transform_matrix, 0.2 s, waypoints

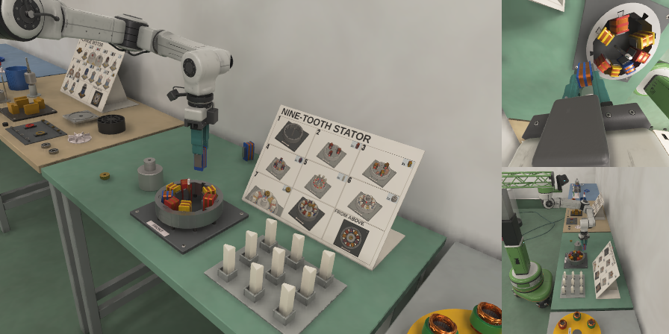R 656 -246 167, 0 0 -100, -92 -38 0, 28. Base. Camera -21 -958 616, 70 55 -46, 64 -77 5
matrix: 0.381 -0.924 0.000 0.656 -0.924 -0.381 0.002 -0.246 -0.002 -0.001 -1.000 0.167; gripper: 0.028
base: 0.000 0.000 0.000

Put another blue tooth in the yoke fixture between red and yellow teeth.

matrix: 0.293 -0.956 0.001 0.627 -0.956 -0.293 -0.003 -0.273 0.003 0.000 -1.000 0.154; gripper: 0.000
